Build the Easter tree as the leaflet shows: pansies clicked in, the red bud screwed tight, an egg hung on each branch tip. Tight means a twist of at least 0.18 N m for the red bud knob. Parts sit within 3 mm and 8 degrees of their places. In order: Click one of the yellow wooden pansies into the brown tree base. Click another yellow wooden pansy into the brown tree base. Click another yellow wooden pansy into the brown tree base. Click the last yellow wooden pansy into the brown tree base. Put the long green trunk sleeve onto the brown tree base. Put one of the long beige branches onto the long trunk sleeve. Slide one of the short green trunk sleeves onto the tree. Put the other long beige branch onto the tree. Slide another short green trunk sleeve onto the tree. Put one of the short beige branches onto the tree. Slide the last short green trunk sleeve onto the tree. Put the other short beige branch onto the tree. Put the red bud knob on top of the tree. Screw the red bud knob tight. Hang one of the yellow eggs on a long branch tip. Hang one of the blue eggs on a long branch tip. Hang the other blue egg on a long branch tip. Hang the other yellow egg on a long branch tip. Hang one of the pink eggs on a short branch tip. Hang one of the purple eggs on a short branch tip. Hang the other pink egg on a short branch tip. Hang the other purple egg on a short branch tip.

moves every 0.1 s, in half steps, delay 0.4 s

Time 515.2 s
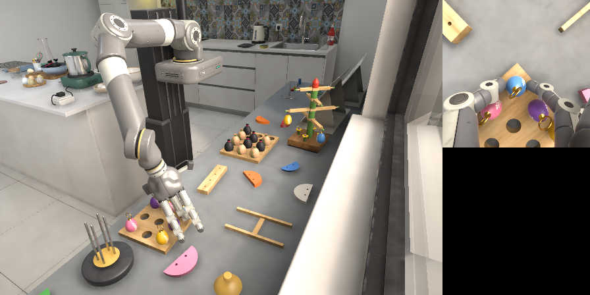C529 R461658430533594510532500405033t500471676i530624657m500527678r470625657e409530493

Rt500504499i500492506
Ri500493505r500496503
Ri500492505r500496503
R500496500r500495503
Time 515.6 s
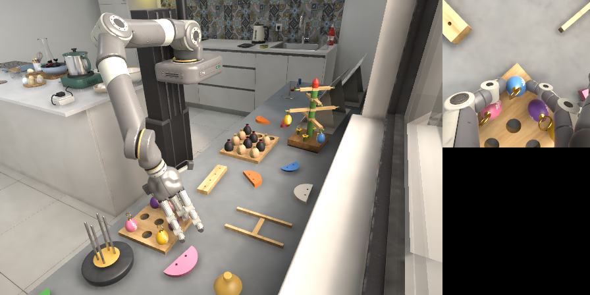C529 R461658430533594510532500405032t500471676i530617663m500526678r470618663e409530493

R498488501r500497502
R498474501
R500460500i500499501r500498501
R500442500
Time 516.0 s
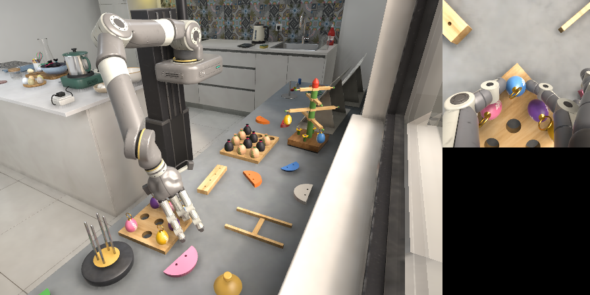C529 R461658430533594510532500405032t500471676i530608669m500526678r470612667e409529493

R501426502500498500500
R511422514498492501500r500498501
R528430534497480502500e500440517
R541452549495470504500e507448512
